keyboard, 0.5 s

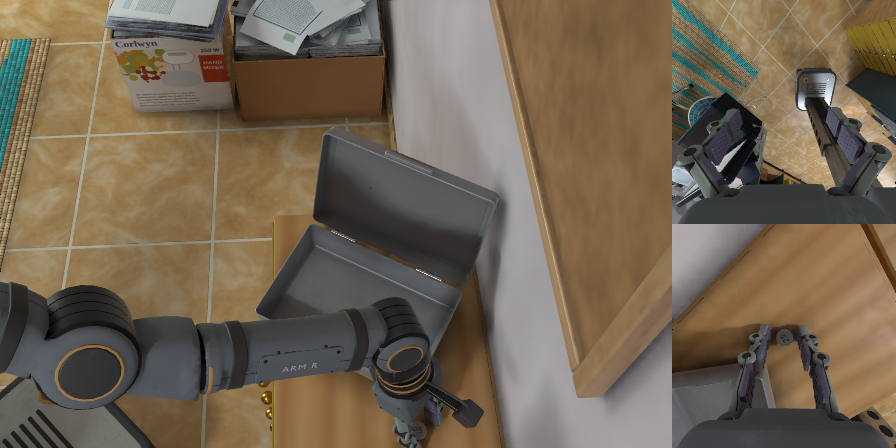R 106 978 284, 22 96 -17, -62 0 -79, 36. L -654 567 887, 0 100 0, 74 0 -67, 106. Camera 998, -1 85 52, 100 1 0

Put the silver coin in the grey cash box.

R> x9
